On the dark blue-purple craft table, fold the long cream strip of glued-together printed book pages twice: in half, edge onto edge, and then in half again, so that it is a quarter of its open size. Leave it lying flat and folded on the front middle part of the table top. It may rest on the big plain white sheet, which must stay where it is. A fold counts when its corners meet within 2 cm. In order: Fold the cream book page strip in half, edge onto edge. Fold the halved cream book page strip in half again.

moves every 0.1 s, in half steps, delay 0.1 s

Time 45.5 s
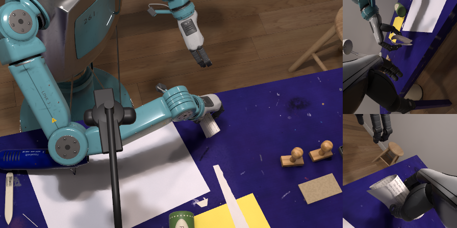C561 R542812423501600501586499550019t516530623i521562624m504566625e457777383 L541805473542590507471506595059t515490624i521416626m504415625e547770558

R500492500t500502500m500499500
R500492500498500502500i500499500
R500492500i500499500m500498500
R500492502t500502500i500498500
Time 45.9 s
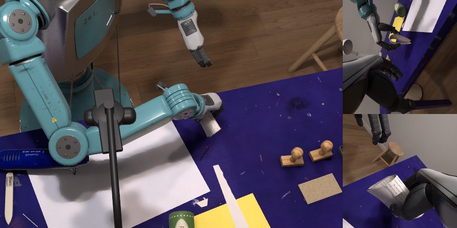C561 R542810423500600501586500550016t516531623i521561624m504565625e457776383 L541805473542590507471506595059t515490624i521416626m504415625e547770558

R500492502m500498500
R500492500i500498500
Rt500502500m500498500
Ri500498500
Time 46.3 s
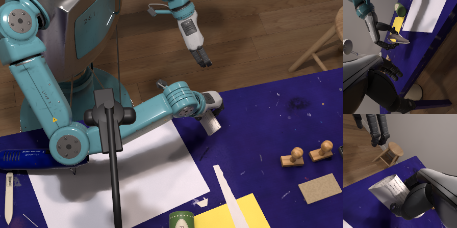C561 R542808423500600500586500550013t516533623i521559624m504563625e458776383 L541805473542590507471507595059t515490624i521416626m504415625e547770558

Rt500502500m500498500
Ri500498500
Rt499502500m500498500
Ri500498500
Rt500502500m500498500
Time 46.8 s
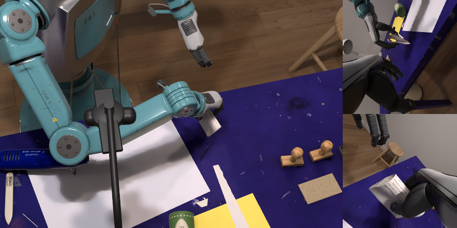C561 R542808423500600500586500550009t516535623i521557624m504560625e458776383 L541805473542590507471506595059t515490624i521416626m504415625e547770558

R498500500t500503500i500498500
Ri500498499
Rt500503499i500497499m500498499
hold
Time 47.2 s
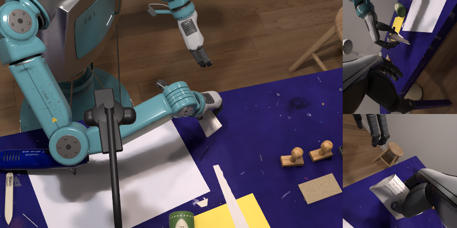C561 R542808423500600500586500550005t516537623i521555624m504559625e458776383 L541805473542590507471506595059t515490624i521416626m504415625e547770558

Rm500498500
Ri500499500
hold
hold
